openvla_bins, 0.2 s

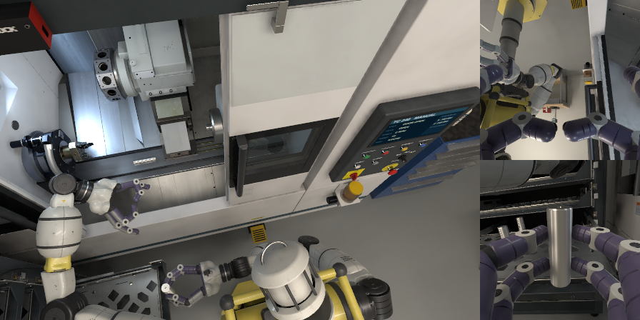R -316 590 1270, -95 24 -18, -30 -79 53, 30, tips 29 -28 234, 29 28 234, -29 28 234, -29 -28 233. L -446 219 1286, 72 37 58, 7 -88 47, 192, tips 30 114 235, 29 -104 234, -29 -18 173, -29 18 174. Camera 2374, 3 -47 -88

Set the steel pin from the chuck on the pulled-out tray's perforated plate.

101 145 123 140 126 127 20 128 128 128 128 128 128 128 128 128 128 128 128 128 128 128 128 128 128 243 128 128 128 128 128 128 128 128 128 128 128 128
